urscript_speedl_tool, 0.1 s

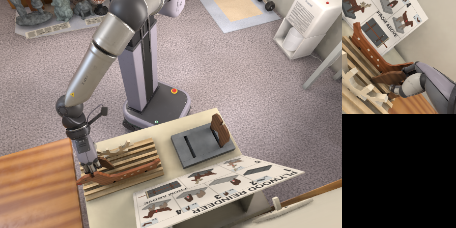R -207 691 233, 3 100 -8, 34 -9 -94, 14, tips 13 26 105, 18 51 106, 3 53 105, -10 54 102. Base. Camera 794, 3 85 52, 100 -4 0

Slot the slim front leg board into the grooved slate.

speedl(in_tool([-0.008, 0.001, 0.000, 0.00, 0.00, 0.00]), a=5)
rq_move(243)
set_thumb([0.008, 0.015, 0.000])
set_index([0.000, -0.020, 0.000])
set_middle([0.000, -0.015, 0.000])
set_ring([0.000, -0.014, 0.000])
set_base([0.000, 0.000, 0.00])
